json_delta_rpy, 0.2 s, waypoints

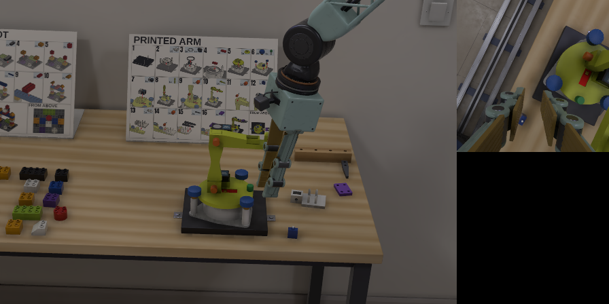R 727 -272 955, 18 -2 -98, 30 -95 7, 28. Base. Camera 836 1162 1813, -1 -88 -48, -100 -1 4

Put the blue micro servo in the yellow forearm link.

{"arm": {"position": {"x": -41.1, "y": -10.0, "z": -28.0}, "rotation": {"roll": 2.8, "pitch": -0.6, "yaw": -13.6}, "grip": 0.15}}
